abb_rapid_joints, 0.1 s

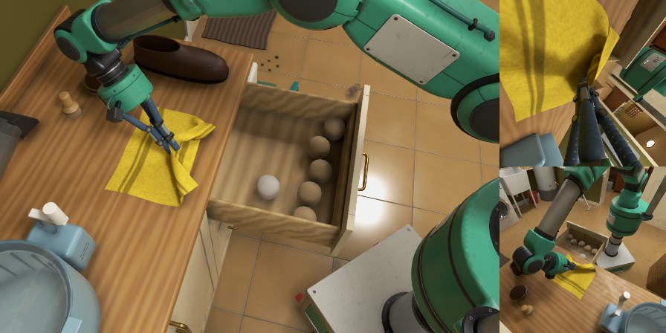R joints -36 60 2 64 7 90 23, 629 479 265, -54 -25 -80, 24 -96 14, 4. Torso joints 174. Camera 105 608 1062, 42 -28 -86, -52 -85 2
MoveAbsJ [-36.0,59.9,2.4,64.2,6.6,89.7,22.7], vmax, fine, tool0;
g_MoveTo 4.1;
Set_torso [174.4];

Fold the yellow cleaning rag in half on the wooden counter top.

MoveAbsJ [-36.3,64.6,0.5,57.5,7.1,93.5,23.1], vmax, fine, tool0;
g_MoveTo 0.0;
